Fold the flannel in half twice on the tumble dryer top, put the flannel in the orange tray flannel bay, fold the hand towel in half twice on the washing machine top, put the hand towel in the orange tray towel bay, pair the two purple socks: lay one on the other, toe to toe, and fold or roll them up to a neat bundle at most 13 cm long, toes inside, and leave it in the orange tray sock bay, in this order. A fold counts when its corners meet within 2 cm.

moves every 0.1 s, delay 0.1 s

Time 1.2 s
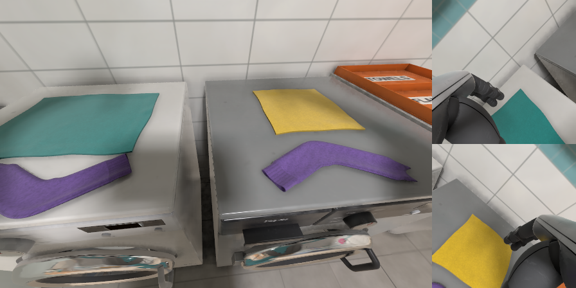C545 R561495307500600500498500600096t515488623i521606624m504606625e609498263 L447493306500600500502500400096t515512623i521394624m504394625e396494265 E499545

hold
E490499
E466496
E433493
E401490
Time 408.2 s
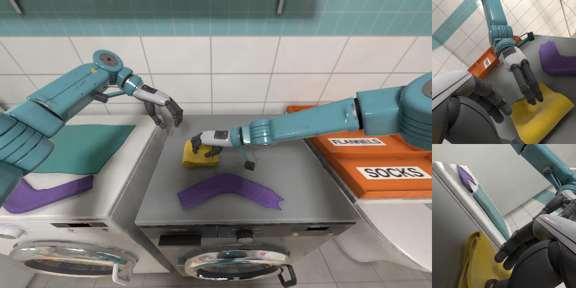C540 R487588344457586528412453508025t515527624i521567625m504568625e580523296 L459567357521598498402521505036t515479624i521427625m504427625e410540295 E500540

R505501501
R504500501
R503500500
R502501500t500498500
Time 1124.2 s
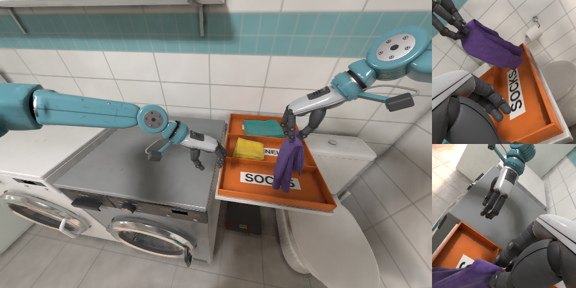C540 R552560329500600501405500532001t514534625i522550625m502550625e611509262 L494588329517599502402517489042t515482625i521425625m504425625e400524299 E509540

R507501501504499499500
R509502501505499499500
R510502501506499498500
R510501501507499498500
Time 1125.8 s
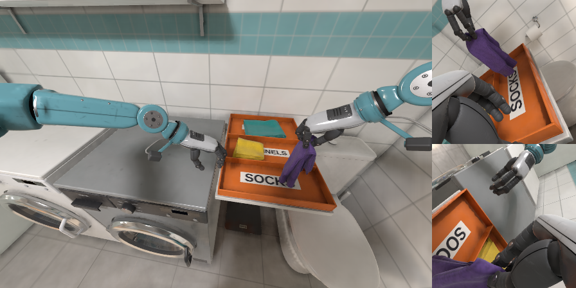C540 R565566330509594533404500527000t514534625i522550625m502550625e621514250 L494588329517599502402517489042t515482625i521425625m504425625e400524299 E509540

hold
hold
hold
hold
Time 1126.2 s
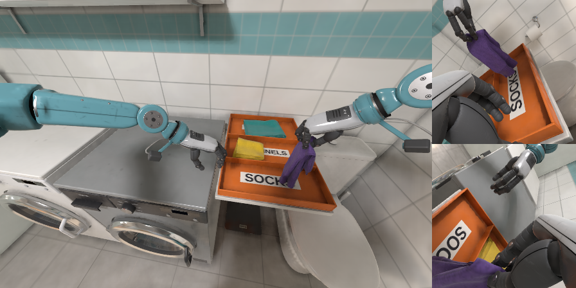C540 R565567330509594533404500528000t514534625i522550625m502550625e621514250 L494588329517599502402517489042t515482625i521425625m504425625e400524299 E509540

hold
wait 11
R501500500
R503499499
R505499499
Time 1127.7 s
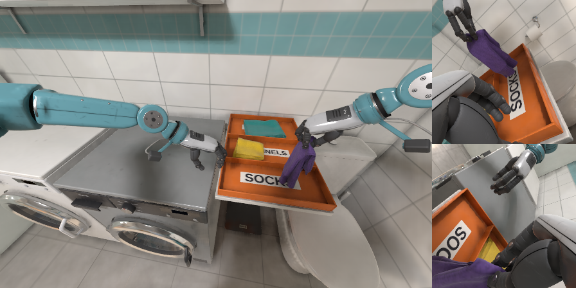C540 R565567330509594533404500527000t514534625i522550625m502550625e621514250 L494588329517599502402517489042t515482625i521425625m504425625e400524299 E509540

R506500499
R508501500
R509501499
R509501499
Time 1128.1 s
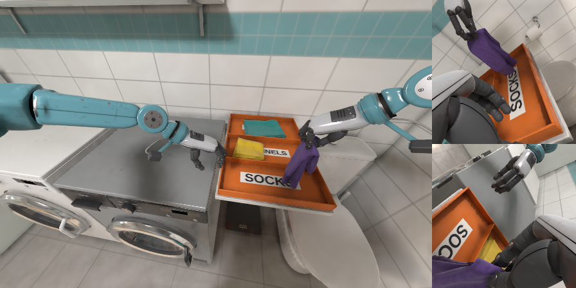C540 R568567330509594533404500527000t514534625i522550625m502550625e623516248 L494588329517599502402517489042t515482625i521425625m504425625e400524299 E509540

R509501498501501500500
R508501499
R508501499
R508501499
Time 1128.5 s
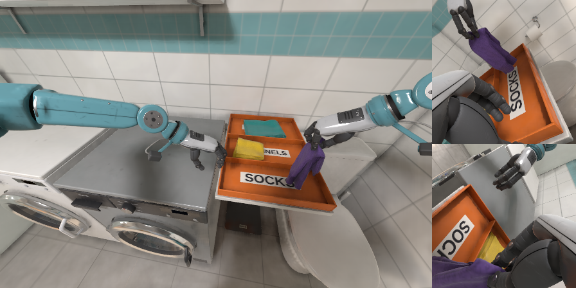C540 R571567329509594533404500528000t514534625i522550625m502550625e624517246 L494588329517599502402517489042t515482625i521425625m504425625e400524299 E509540

R508501499
R508501499
R508502499
R507503499
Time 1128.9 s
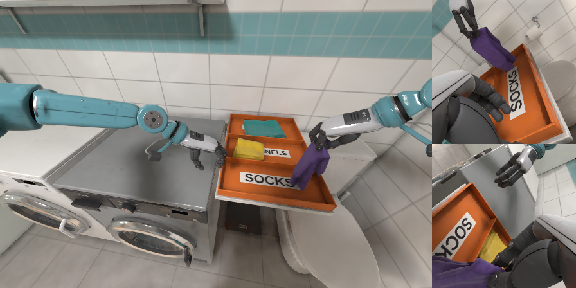C540 R575568329509594533404500528000t514534625i522550625m502550625e625519245 L494588329517599502402517489042t515482625i521425625m504425625e400524299 E509540

R505505499
R502507500
R500508500
R498508500
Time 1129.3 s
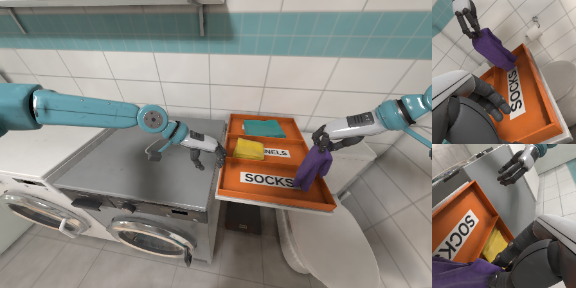C540 R577570329509594533404500528000t514534625i522550625m502550625e626520244 L494588329517599502402517489042t515482625i521425625m504425625e400524299 E509540

R497506500
R497504501
R498502501
hold
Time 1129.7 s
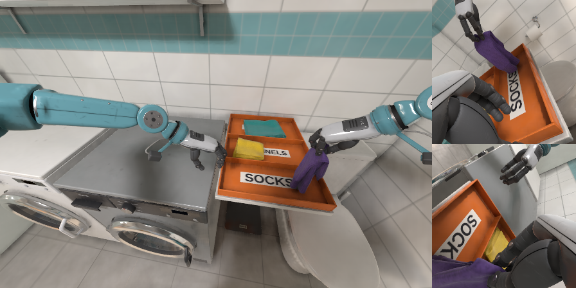C540 R576573329509594533404500528000t514534625i522550625m502550625e626520245 L494588329517599502402517489042t515482625i521425625m504425625e400524299 E509540

hold
hold
hold
R499501500
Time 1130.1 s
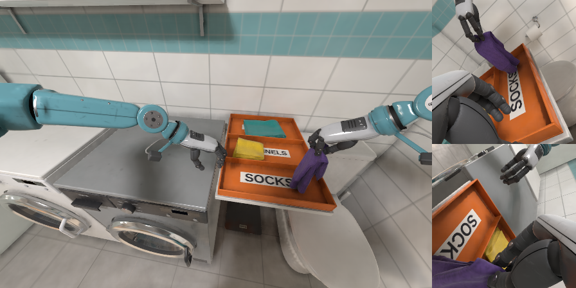C540 R575573329510594533404500528000t514534625i522550625m502550625e626520245 L494588329517599502402517489042t515482625i521425625m504425625e400524299 E509540

R497501500
R495501501500500499500
R493500502
R491500502
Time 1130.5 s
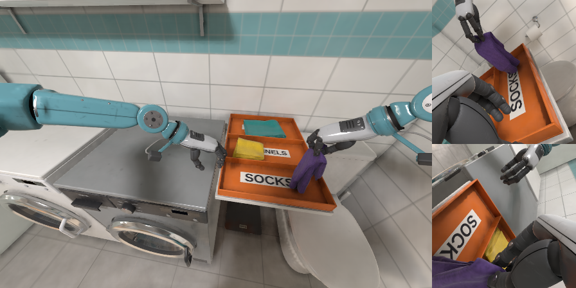C540 R574573329510594533404500528000t514534625i522550625m502550625e625519246 L494588329517599502402517489042t515482625i521425625m504425625e400524299 E509540

R489501502499500499500
R489501502
R490501502e497500507
R490501502
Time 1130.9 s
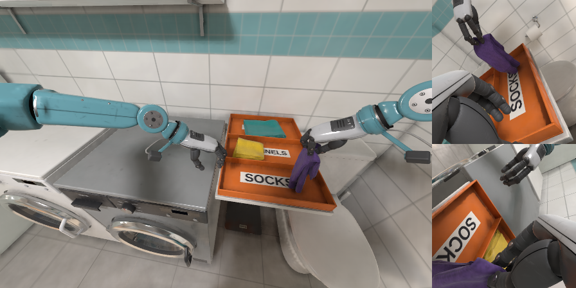C540 R570573330511594532404502528000t514534625i522550625m502550625e623518249 L494588329517599502402517489042t515482625i521425625m504425625e400524299 E509540

R489502502500500499500
R489502502
R490501502500500499500
R491501502
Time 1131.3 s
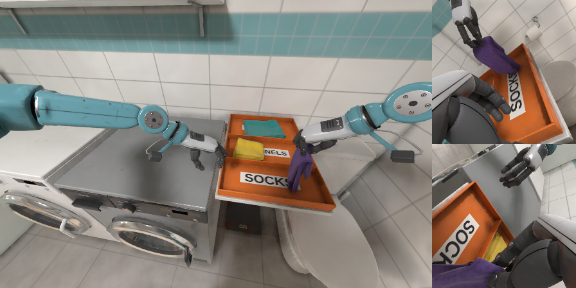C540 R565574331512594532404503528000t514534625i522550625m502550625e621517252 L494588329517599502402517489042t515482625i521425625m504425625e400524299 E509540

R490501502499499499500
R490502502
R490502502500500499500
R490503501500500499500
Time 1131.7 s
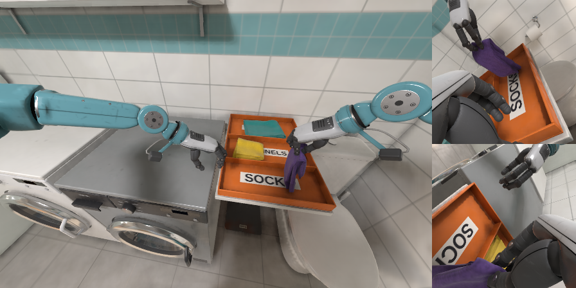C540 R561575332513594531404504528000t515534625i522550625m502550625e619516256 L494588329517599502402517489042t515482625i521425625m504425625e400524299 E509540

R490503502500500499500
R490504502500500499500
R490504502500500499500
R490504502500500499500
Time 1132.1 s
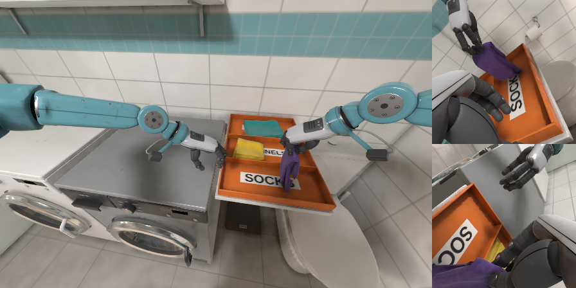C540 R557577333515594531404506528000t515534625i522550625m502550625e616514259 L494588329517599502402517489042t515482625i521425625m504425625e400524299 E509540

R491504502500500499500
R491504502499500499500
R491504502499500499500
R490505502500500498500
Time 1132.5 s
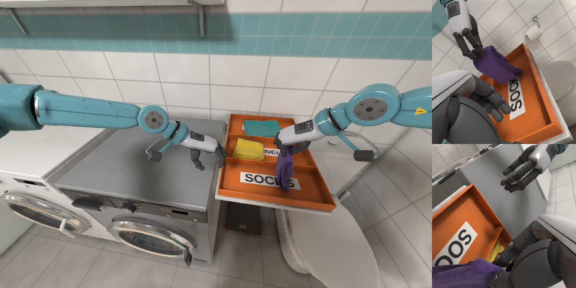C540 R553578333516594531404508528000t515534625i522550625m502550625e613513262 L494588329517599502402517489042t515482625i521425625m504425625e400524299 E509540

R491505502
R491505501500500499500
R491505501
R491506502
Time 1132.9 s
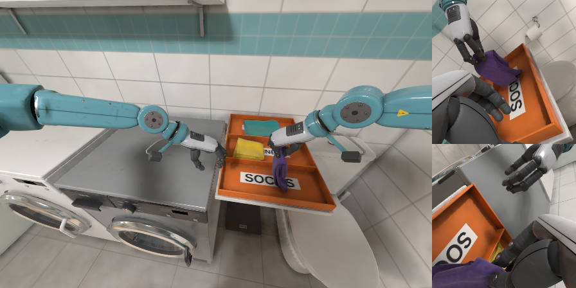C540 R549581334518593530405510528000t515534625i522550625m502550625e610512265 L494588329517599502402517489042t515482625i521425625m504425625e400524299 E509540

R492506502500500499500
R492507502
R492507502
R493508501499500499500
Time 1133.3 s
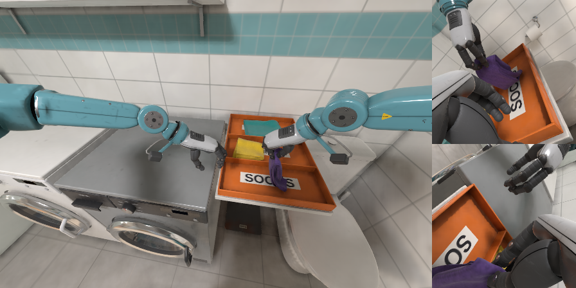C540 R546583335519593530405511528000t515534625i522550625m502550625e607511268 L494588329517599502402517489042t515482625i521425625m504425625e400524299 E509540

R494508501
R494507501
R494506501500500499500
R496505501
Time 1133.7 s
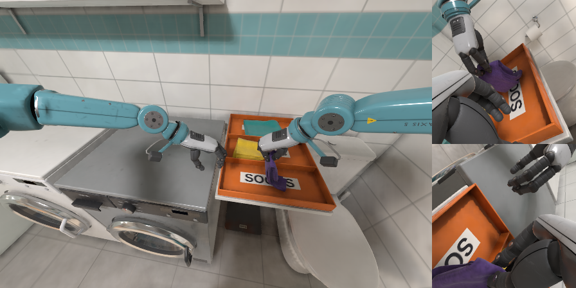C540 R543586335520593529405512528000t515534625i522550625m502550625e604511271 L494588329517599502402517489042t515482625i521425625m504425625e400524299 E509540

R498503501
R499502500
hold
hold
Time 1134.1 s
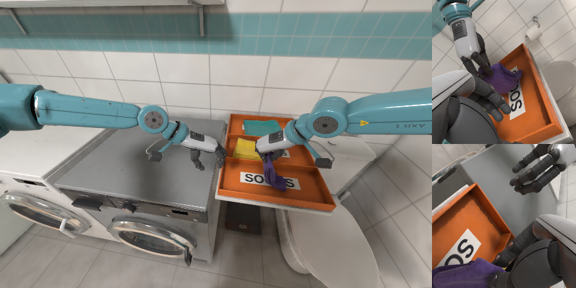C540 R542588336521593529405513528000t515534625i522550625m502550625e603511271 L494588329517599502402517489042t515482625i521425625m504425625e400524299 E509540

hold
R502500500500499501500
R504500500501499502500
R506500500501500502500
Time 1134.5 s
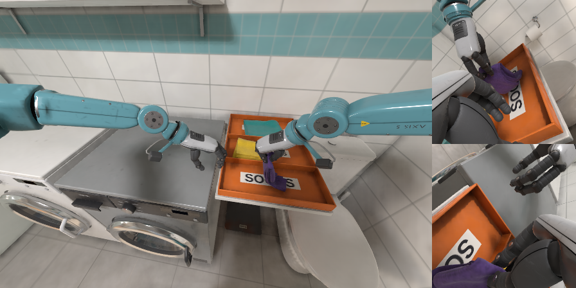C540 R543588336519593530405511528000t515534625i522550625m502550625e604512271 L494588329517599502402517489042t515482625i521425625m504425625e400524299 E509540

R507500499501500503500
R509500499501500503500
R510500498501499504500
R510500499501499505500
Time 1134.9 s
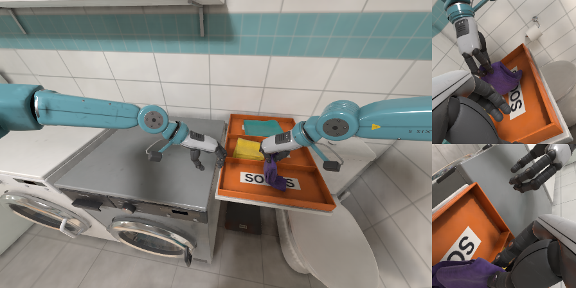C540 R546588335515594532404506527000t515534625i522550625m502550625e609515268 L494588329517599502402517489042t515482625i521425625m504425625e400524299 E509540

R511501499501500505500
R511502499501500505500
R510502498502500506500
R510503499502500505500
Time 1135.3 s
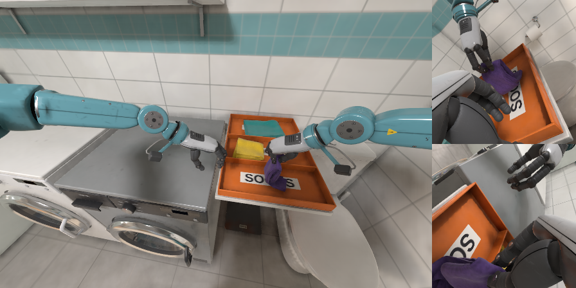C540 R550588335507594534404498527000t515534625i522550626m502550625e615520263 L494588329517599502402517489042t515482625i521425625m504425625e400524299 E509540

R511503499501500505500
R510503499501500505500
R510504499501500505500
R510505499502500505500
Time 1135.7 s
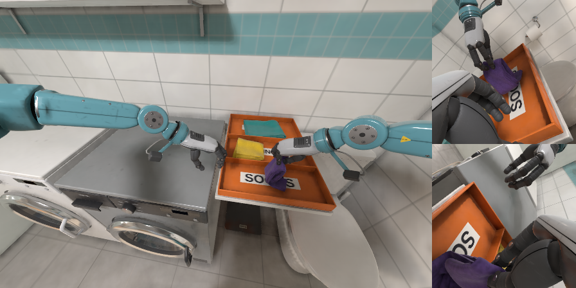C540 R554590334501594535404490527000t515535625i522550626m502550625e620526259 L494588329517599502402517489042t515482625i521425625m504425625e400524299 E509540

R511504499502500505500
R510504499502500506500
R509505498501500506500
R508506498501500506500
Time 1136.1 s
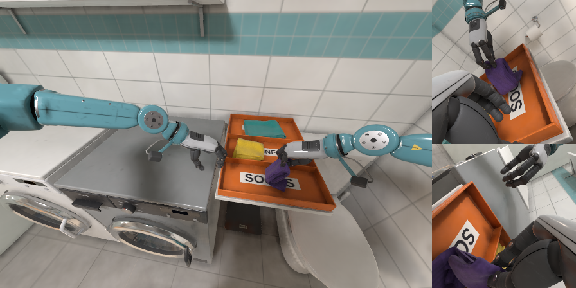C540 R558592334493592538406482527000t515535625i522550626m502550625e624532255 L494588329517599502402517489042t515482625i521425625m504425625e400524299 E509540

R508506499502500506500i496475487
R508508499502500505500
R508508499502500505500
R508508499501500506500
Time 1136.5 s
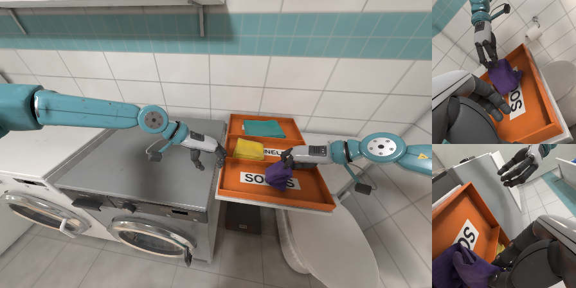C540 R561595333486591540407474527000t515535625i522550626m502550625e626539251 L494588329517599502402517489042t515482625i521425625m504425625e400524299 E509540

R507508499501500506500
R506509500502500506500
R506509500502500506500
R506509499502500505500
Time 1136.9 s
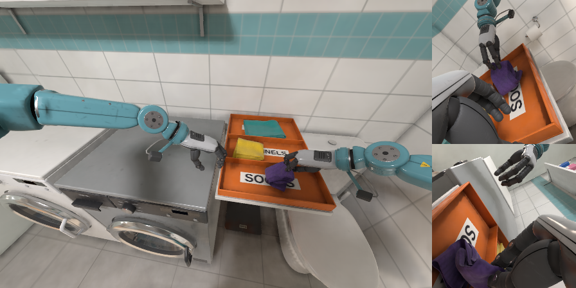C540 R564598333478588542410465526000t514535625i522550626m502550625e628545248 L494588329517599502402517489042t515482625i521425625m504425625e400524299 E509540

R506508499502500505500
R505509499501500505500
R504510500501500505500
R504509500502500505500
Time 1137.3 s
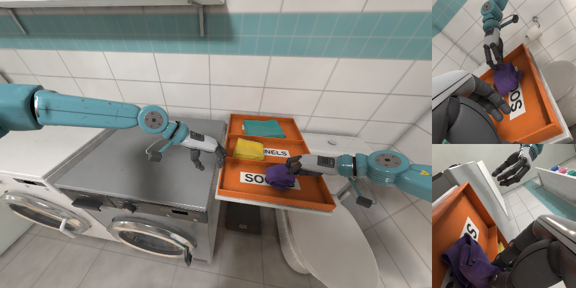C540 R566602333471585544413458525000t514535625i522550626m502550625e628551246 L494588329517599502402517489042t515482625i521425625m504425625e400524299 E509540

R503507499502500504500
R502506499501500503500
R501505500
R500502500500500501500
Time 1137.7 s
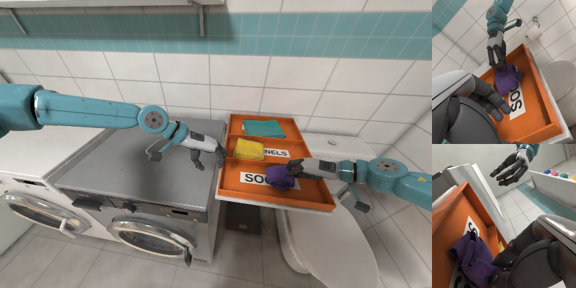C540 R567604333468583545415454524000t514535625i522550626m502550625e628554245 L494588329517599502402517489042t515482625i521425625m504425625e400524299 E509540

hold
R500500500
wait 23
R499501500
hold
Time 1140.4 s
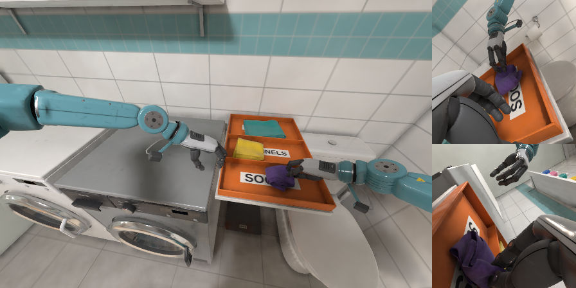C540 R567605333467583545415453525000t514535625i522550626m502550625e628554245 L494588329517599502402517489042t515482625i521425625m504425625e400524299 E509540

R498502499
R497502499
R497503499
R497503499
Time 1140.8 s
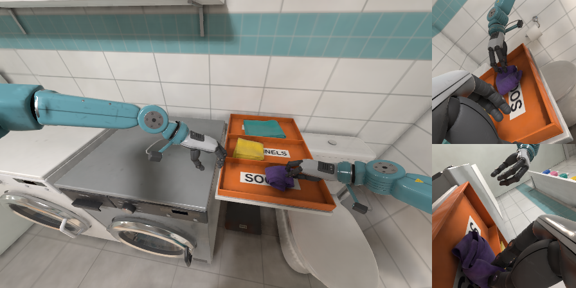C540 R566605333467583545415453525000t514535625i522550626m502550625e628555245 L494588329517599502402517489042t515482625i521425625m504425625e400524299 E509540

R497503499
R496502499
R497502499
R498501500
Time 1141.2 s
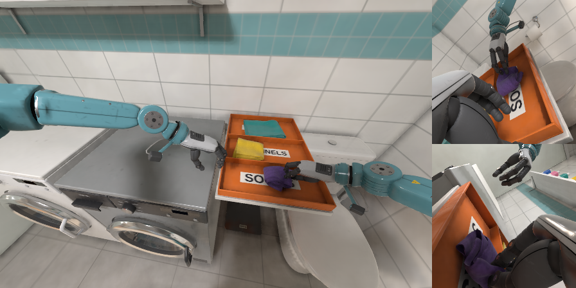C540 R564606332467583545415453525000t514535625i522550626m502550625e627555245 L494588329517599502402517489042t515482625i521425625m504425625e400524299 E509540

R499501500
hold
hold
hold
R502499499
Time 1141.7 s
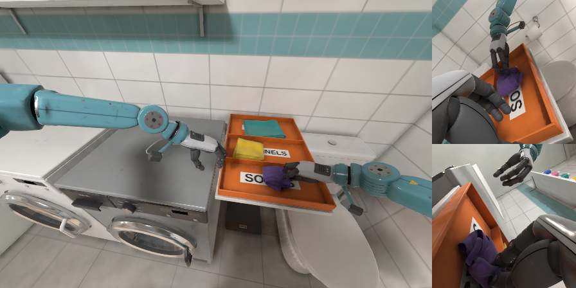C540 R564607332467583545415453525000t514535625i522550626m502550625e627555245 L494588329517599502402517489042t515482625i521425625m504425625e400524299 E509540

R503498499t504529487i497482491m503494496
Rt502510495i499501498m502505499
Rt501492499i499516500m502517501
Rt500487500i499518500m501515500
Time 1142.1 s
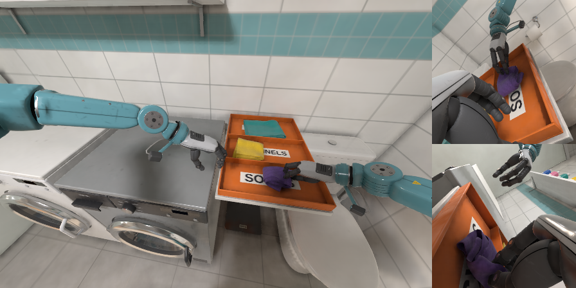C540 R565606332467583545415453525005t515536623i521555626m503556625e628555245 L494588329517599502402517489042t515482625i521425625m504425625e400524299 E509540

Rt500485501i499519499m501517500
Rt500491501i500510500m500508500
Rt500498500i500502500m500503500
hold
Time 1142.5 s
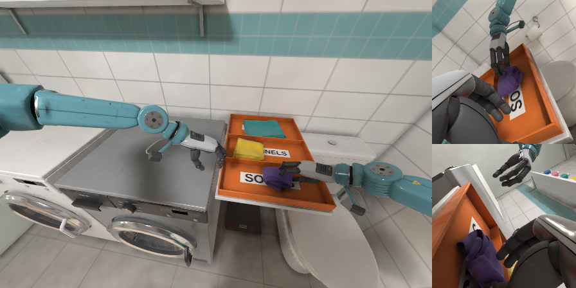C540 R565606332467583545415453525033t515523624i521571625m504571625e628555245 L494588329517599502402517489042t515482625i521425625m504425625e400524299 E509540

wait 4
R501500499
R503500497
R505499496
R507499495
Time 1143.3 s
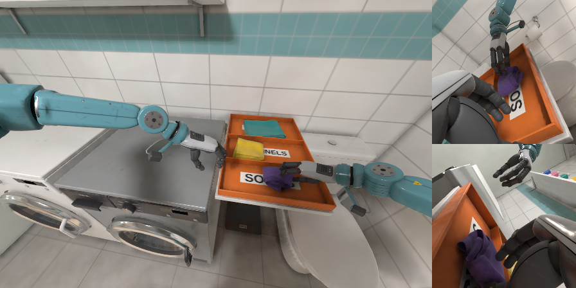C540 R565606331467583545415453525031t515523624i521570626m504570625e628555244 L494588329517599502402517489042t515482625i521425625m504425625e400524299 E509540

R509498496
R510498497
R510496498499499499500
R510495499496499498500
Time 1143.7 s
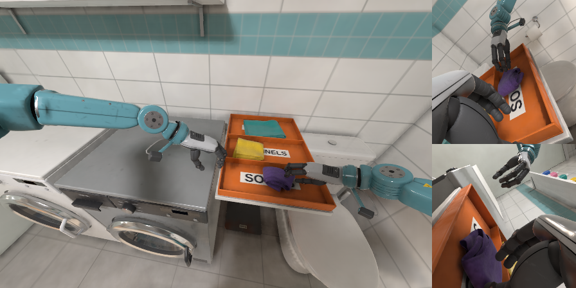C540 R569606330467583545415453525031t515523624i521570626m504570625e629554241 L494588329517599502402517489042t515482625i521425625m504425625e400524299 E509540

R510494499495498497500
R509494499495498497500
R509493499496499497500
R509493499496499497500
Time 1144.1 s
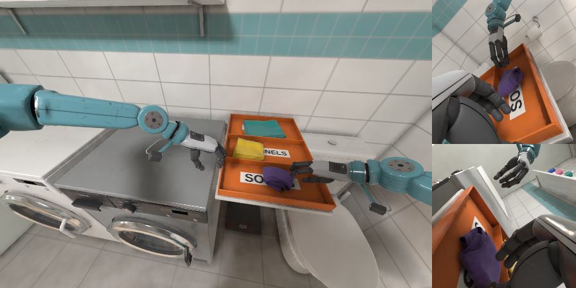C540 R573603329470587539413458525031t515523624i521570626m504570625e629550242 L494588329517599502402517489042t515482625i521425625m504425625e400524299 E509540

R508492499496499498500
R507491500495498498500
R507491501495498497500
R506490501494498496500
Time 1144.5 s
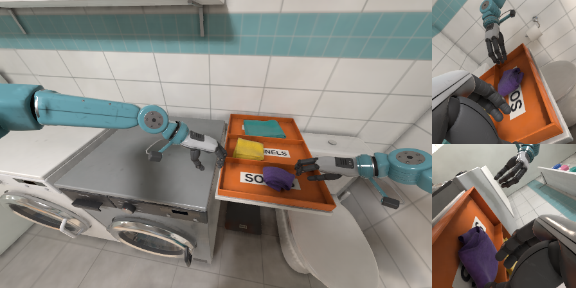C540 R577600328472590532411463526031t515523624i521570626m504570625e629548243 L494588329517599502402517489042t515482625i521425625m504425625e400524299 E509540

R504490501494499495500
R503489503494499495500
R503489504493499495500
R503488504493499495500
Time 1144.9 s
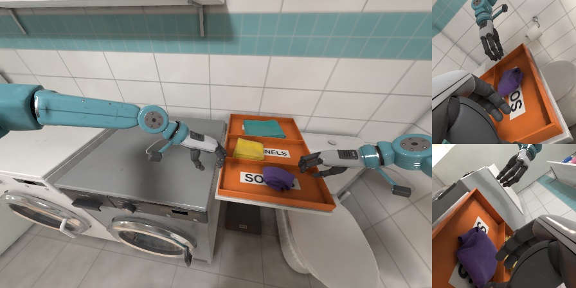C540 R579595329478595524408472527031t515523624i521570626m504570625e628544247 L494588329517599502402517489042t515482625i521425625m504425625e400524299 E509540

R502488504494499495500
R503489504494499495500
R502490504495499496500
R501492503496499496500
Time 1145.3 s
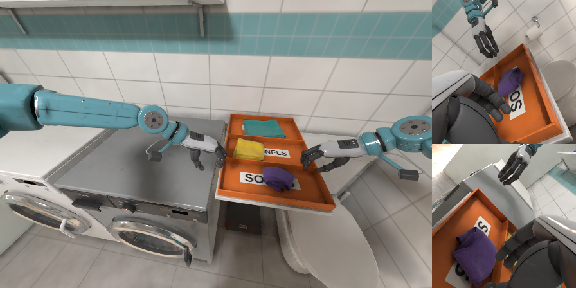C540 R580591330484598514406481528031t515523624i521570626m504570625e626540252 L494588329517599502402517489042t515482625i521425625m504425625e400524299 E509540

R500494502497499497500
R500496501497500498500
R500497501
hold
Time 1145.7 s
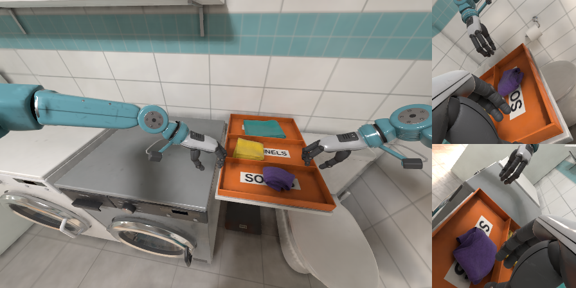C540 R581588331488599510405486528031t515523624i521570626m504570625e625539254 L494588329517599502402517489042t515482625i521425625m504425625e400524299 E509540

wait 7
Lt500501500i500497500
Lt500514501i500483499m500490500
Lt500533497i500465494m500472497
Lt500546486i500457487m500455488
